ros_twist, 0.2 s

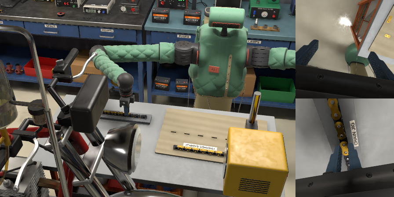R 586 -527 47, 0 0 -100, -100 6 0, 15. L 647 425 279, 0 0 -100, 0 -100 0, 110. Base. Camera 2142 -201 1342, -79 -11 -60, -12 99 -1

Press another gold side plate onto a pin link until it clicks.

right_twist: {linear: {x: 0.000, y: 0.001, z: -0.006}, angular: {x: 0.00, y: 0.00, z: 0.00}}
right_gripper: {position: 0.000}
left_twist: {linear: {x: 0.000, y: 0.000, z: 0.000}, angular: {x: 0.00, y: 0.00, z: 0.00}}
left_gripper: {position: 0.110}
cmd_vel: {linear: {x: 0.000, y: 0.000}, angular: {z: 0.00}}
